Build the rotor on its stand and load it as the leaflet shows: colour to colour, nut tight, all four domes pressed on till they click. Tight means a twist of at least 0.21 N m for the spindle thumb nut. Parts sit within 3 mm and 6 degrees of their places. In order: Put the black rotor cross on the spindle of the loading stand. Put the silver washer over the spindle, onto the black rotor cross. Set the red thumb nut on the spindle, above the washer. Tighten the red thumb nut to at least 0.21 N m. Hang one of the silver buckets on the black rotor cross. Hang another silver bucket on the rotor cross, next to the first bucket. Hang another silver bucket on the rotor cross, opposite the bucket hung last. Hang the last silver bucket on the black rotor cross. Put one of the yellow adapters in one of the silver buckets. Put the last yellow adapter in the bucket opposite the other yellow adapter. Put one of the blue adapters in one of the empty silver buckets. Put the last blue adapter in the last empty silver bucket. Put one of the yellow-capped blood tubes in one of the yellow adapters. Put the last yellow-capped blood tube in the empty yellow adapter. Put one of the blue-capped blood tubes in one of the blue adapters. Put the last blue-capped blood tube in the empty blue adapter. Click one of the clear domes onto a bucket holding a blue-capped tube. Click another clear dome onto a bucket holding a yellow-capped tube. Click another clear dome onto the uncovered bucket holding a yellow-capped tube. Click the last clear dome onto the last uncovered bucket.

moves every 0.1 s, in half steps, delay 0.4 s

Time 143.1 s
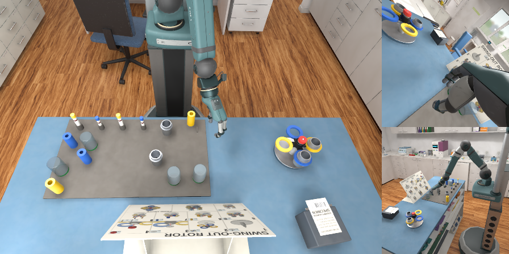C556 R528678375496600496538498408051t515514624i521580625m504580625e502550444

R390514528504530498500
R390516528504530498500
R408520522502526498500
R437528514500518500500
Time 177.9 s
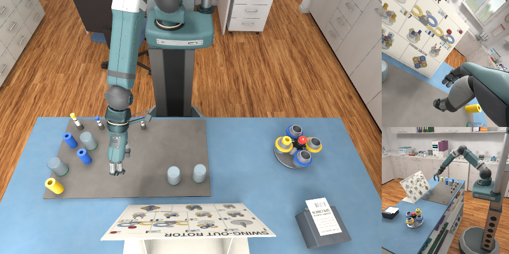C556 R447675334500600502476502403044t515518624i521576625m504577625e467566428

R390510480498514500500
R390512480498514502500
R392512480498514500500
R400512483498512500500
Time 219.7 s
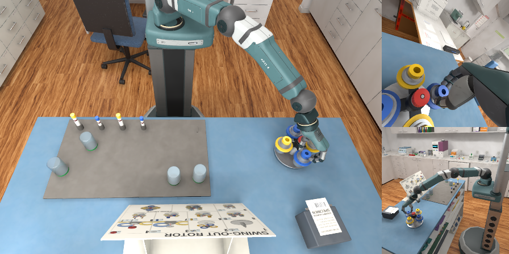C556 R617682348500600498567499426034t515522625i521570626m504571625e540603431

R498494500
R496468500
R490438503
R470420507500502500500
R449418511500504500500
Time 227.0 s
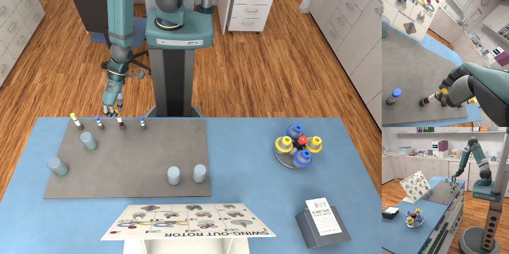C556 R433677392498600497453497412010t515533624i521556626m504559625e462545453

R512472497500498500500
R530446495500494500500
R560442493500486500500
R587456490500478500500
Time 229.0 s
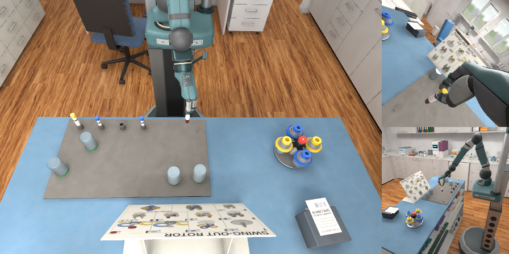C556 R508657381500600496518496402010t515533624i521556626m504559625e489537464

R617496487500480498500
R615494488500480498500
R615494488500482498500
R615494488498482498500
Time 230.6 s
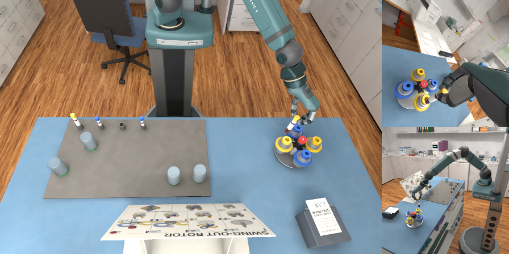C556 R604652367503600496567495426010t515533624i521556626m504559625e527561446

R554524493500496498500
R532532495
R514522499
hold
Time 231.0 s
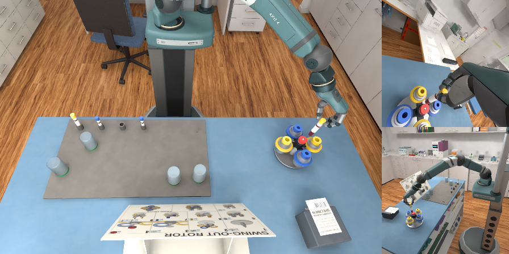C556 R625652364504600496572494431010t515533624i521556626m504559625e538576442

hold
hold
R500518500
R500536500
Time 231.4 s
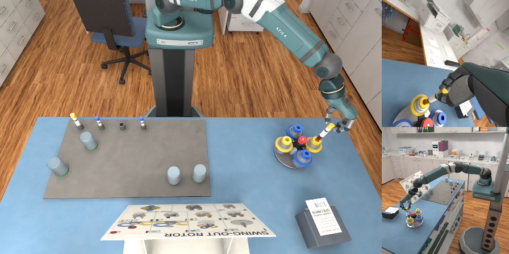C556 R633657363504600496573494432010t515533624i521556626m504559625e543587440

R500552500
R500556500
R500552500
R500538500
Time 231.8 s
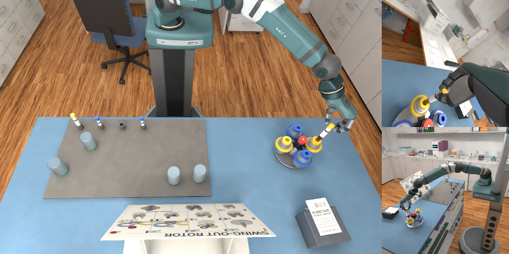C556 R633658363505600496573494432010t515533624i521556626m504559625e543588440

R498522500
hold
hold
hold
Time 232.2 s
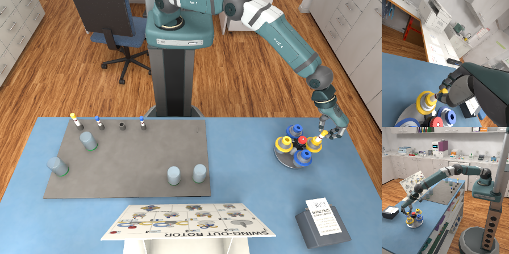C556 R633669363505600496573494432010t515533624i521556626m504559625e545593439

Rt501507498i500495498m500497499
Rt500502500i500498500m500499500
R500498500t500499500i500501500m500501500
Rt500497500i500503500m500503500
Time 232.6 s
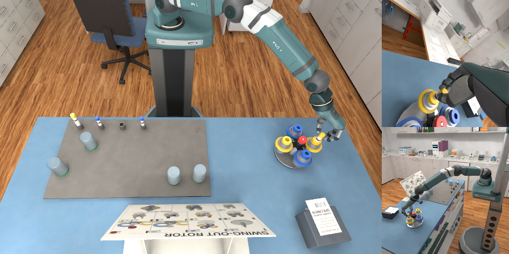C556 R633672363505600496573494432010t515533624i521556625m504559625e545594439

Rt500495500i500505500m500505500
Rt500491500i500514500m500509500
Rt500494500i500511500
Rt500498500
hold
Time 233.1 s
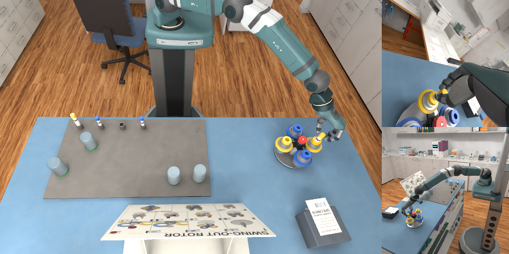C556 R633672363505600496573494432013t515531624i521557626m504561625e545594439

hold
R498496500
R490474501
R476450502
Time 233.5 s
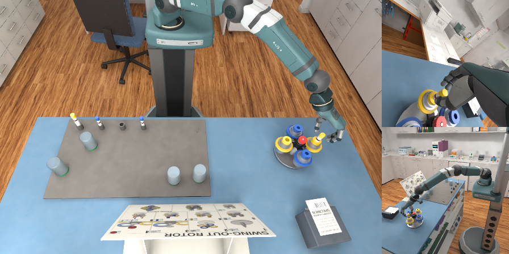C556 R633672363505600496573494432031t515524624i521569626m504570625e545594439

R450448506500504500500
R428462508500506500500
R413478510502508502500
R402488509502510502500
R396498509502510502500
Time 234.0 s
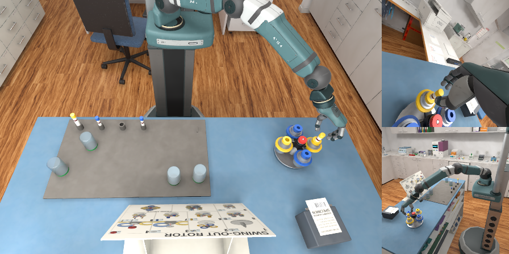C556 R631667363505600495573493432030t515524624i521569626m504570625e543588439

R392504510502512502500
R391506512502512502500
R390506510500512502500
R390506510500512502500
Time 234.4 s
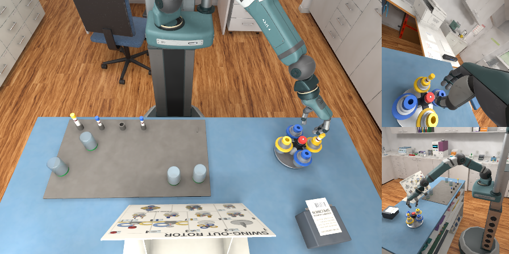C556 R613661365505600495569493428030t515524624i521569626m504570625e534570443

R390508510502514502500
R390508508502516502500
R390508508502516502500
R390506508502516502500
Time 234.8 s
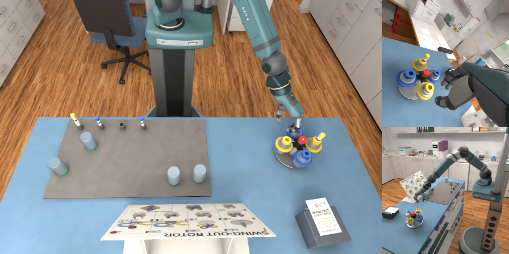C556 R590662368504600495562494422030t515524624i521569626m504570625e523558446

R390506508502516502500
R390506508502518502500
R388508508500518502500
R388508510500520502500
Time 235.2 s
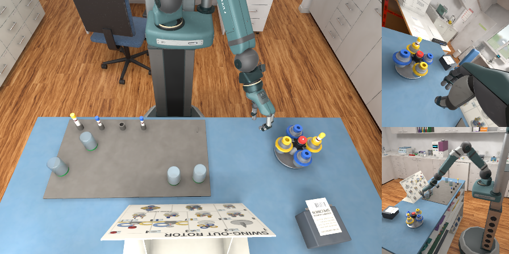C556 R567664371503600496553495415030t515524624i521569626m504570625e513551448

R388506510502522502500
R388506508502522502500
R388506508500522502500
R388506508500524502500
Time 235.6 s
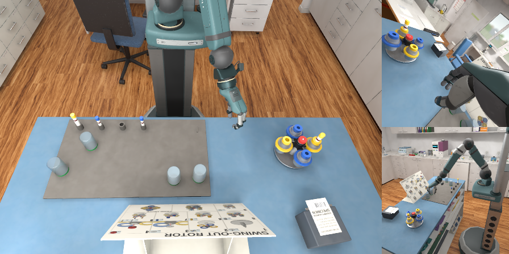C556 R544665373502600496541495409030t515524624i521569626m504570625e504546451

R388506508502524502500
R386508508502526502500
R386508508500526502500
R386506508500526502500
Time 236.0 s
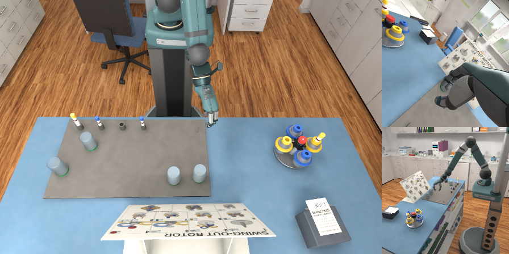C556 R521666376501600496526496404030t515524624i521569626m504570625e495542453

R384506508500526502500
R384506510502528502500
R386506510502528500500
R384506510500528502500
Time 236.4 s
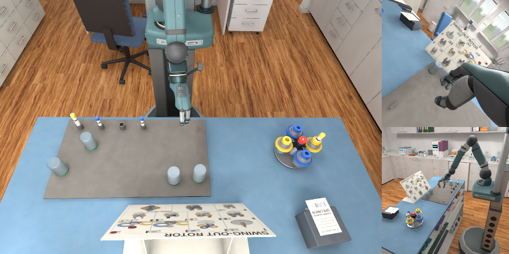C556 R498668379501600497508497400030t515524624i521569626m504570625e487541455

R384508510500526502500
R384508510502526502500
R384506510502528500500
R383506513500528500500
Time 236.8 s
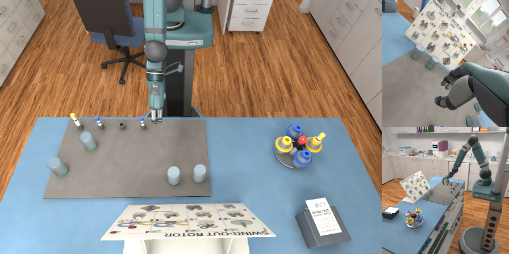C556 R475669381500600498487498401030t515524624i521569626m504570625e479541455

R383508513500526502500
R384506510500524502500
R385506512502524502500
R385506512502524502500
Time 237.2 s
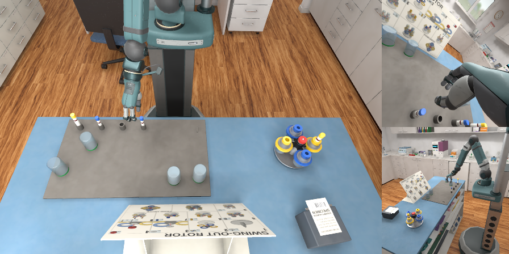C556 R451671384500600499468499405030t515524624i521569626m504570625e471542455

R385506512500522500500
R385506512500522502500
R385508514500520502500
R389510514502520500500
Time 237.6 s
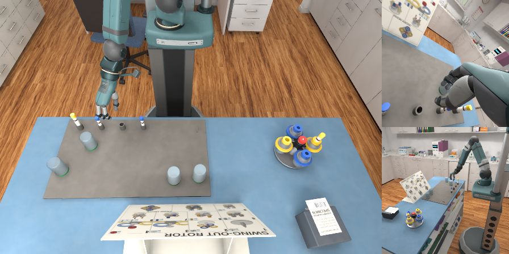C556 R428672387500600499451499413030t515524624i521569626m504570625e462545454

R395512512500518500500
R421520509500512502500
R453526508500506502500
R478518504
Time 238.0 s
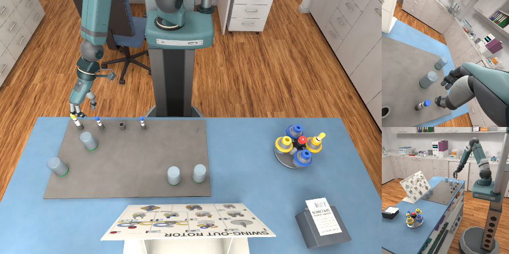C556 R404674389500600500437500422030t515524624i521569626m504570625e451549454

R492506503
hold
hold
R500514500
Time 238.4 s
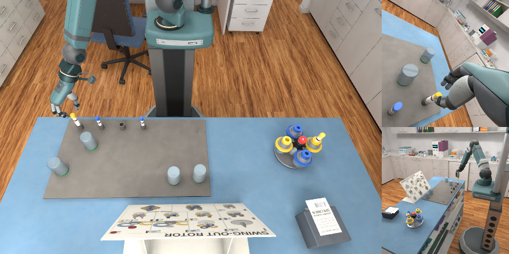C556 R388678391500600500430500429030t515524624i521569626m504570625e443555452

R500528500
R500530500
R500524500
R500514500
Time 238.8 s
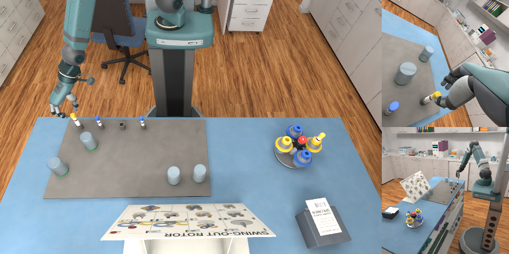C556 R387679392500600500430500429030t515524624i521569626m504570625e442555452

hold
hold
hold
Rt500505500i500494500m500495500
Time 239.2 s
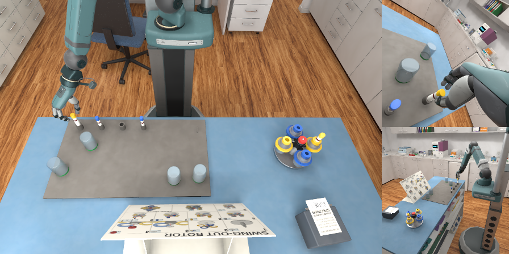C556 R387684392500600500430500429030t515524624i521569626m504570625e440559450

hold
Rt500505500i500494500m500495500
Rt500504500i500494500m500495500
Rt500504500i500494500m500495500
Rt500504500i500493500m500495500
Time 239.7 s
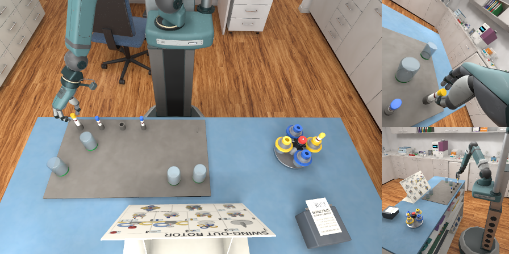C556 R387685392500600500430500429025t515527624i521566626m504567625e439559450

Rt500504500m500495500
Rt500502499i500497499m500499499
Rt500507498i499496498m500499499
Rt501510496i499495497m501498498
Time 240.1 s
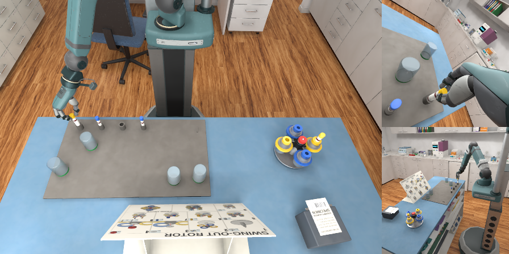C556 R387685392500600500430500429014t515532624i521559626m504561626e439559450

Rt501510497
R500498500i500493498m500496499
R500486500t501509498
R500468500
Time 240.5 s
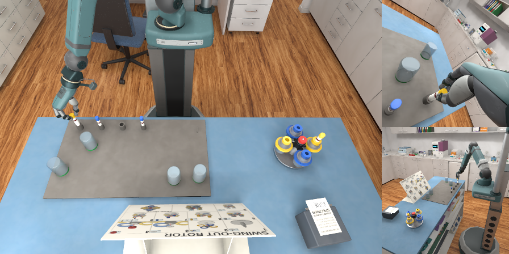C556 R387685392500600500430500429011t515532624i521557626m504560625e439559450

R500454500t501510498
R500448502t501510497m501496498
R500458502
R500480500
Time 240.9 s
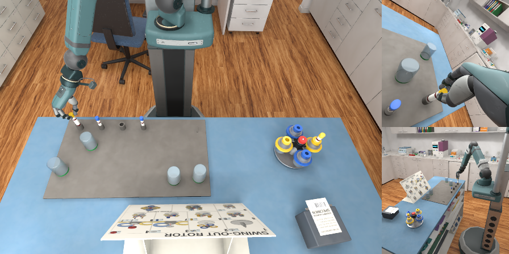C556 R387683392500600500430500429010t515533624i522556625m504560626e440558450

hold
hold
hold
hold
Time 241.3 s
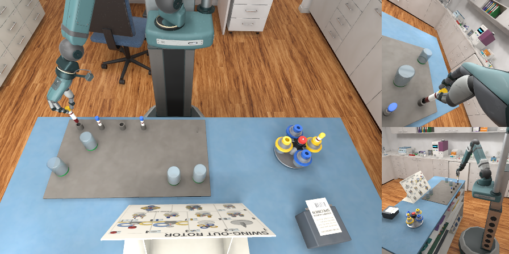C556 R387673392499600500430500429010t515533624i522556625m504560625e444553454

R508470499
R522442498500498500500
R552436495500492500500
R581446491500486500500
R597462485500482500500
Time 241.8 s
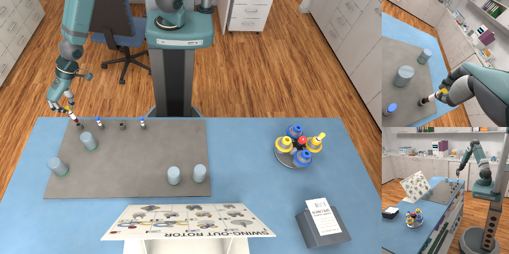C556 R387673392500600500430500429010t515533624i522556625m504560625e444553454

R605478484500480500500
R611490484500478500500
R613496484500476500500
R613498484500476500500
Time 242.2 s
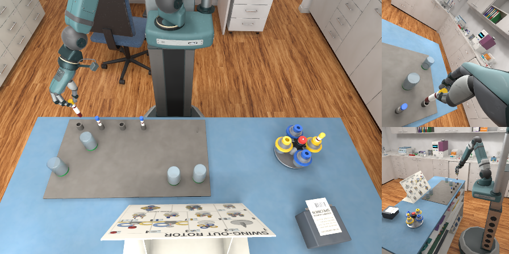C556 R397661391499600500434499425010t515533624i522556625m504560625e454545460

R613498484500476498500
R615498484500476498500
R615498484500474500500
R615498484500472500500
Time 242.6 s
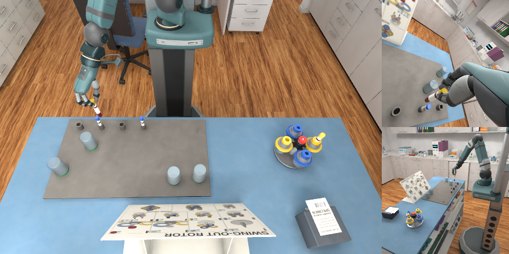C556 R420658388498600500447499415010t515533624i522556625m504560625e464540463

R615496482500472500500
R617498483500472498500
R617498483500472498500
R617498483500472498500t502510497m500495498
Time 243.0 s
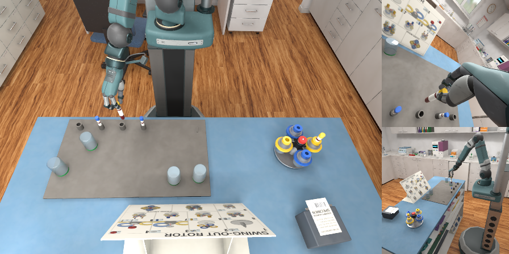C556 R443658385498600499464499407010t515534624i522556625m504560625e472537465

R617498483500472498500
R617498485500472498500
R619498485498472500500
R617496485498472500500
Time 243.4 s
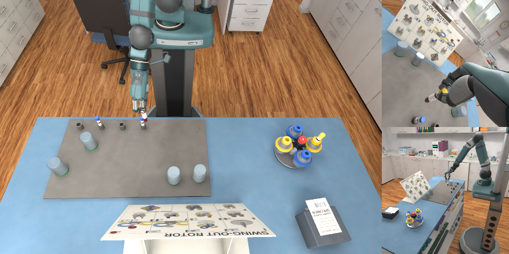C556 R466657381498600499484499401010t515534624i522556625m504560625e479536465

R617498485500474498500
R619498487500474498500
R617498487500474498500
R617496487498476498500
